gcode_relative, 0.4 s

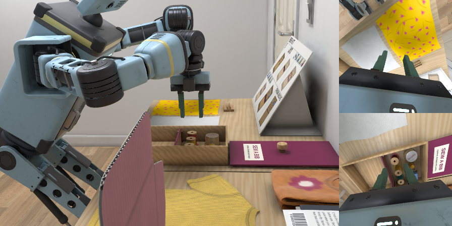R 501 -277 109, 1 -1 -100, 100 -6 1, 44. L 439 81 152, 0 0 -100, 71 70 0, 44. Base. Camera 574 -1426 467, -12 95 -29, 99 11 -5

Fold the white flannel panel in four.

T1 G91 G1 X-42.1 Y76.5 Z8.0 A0.3 B0.3 C-1.6 S43.8
T2 G91 G1 X6.4 Y-23.3 Z-9.3 A-0.3 B-0.1 C-15.8 S44.1
